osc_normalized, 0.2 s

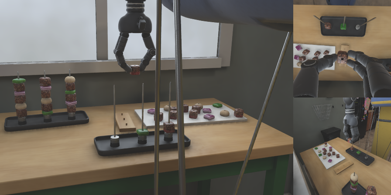R 745 -34 238, 0 0 -100, 14 99 0, 26, tips 0 -24 176, 15 25 178, -15 24 178. Camera -246 346 414, 89 -38 -26, -39 -92 2

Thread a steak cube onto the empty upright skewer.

[-0.189, 0.236, 0.009, 0.000, -0.012, 0.008, 0.84, 0.000, 0.000, 0.000, 0.000, 0.000, 0.000, 0.000, 0.000, 0.000]
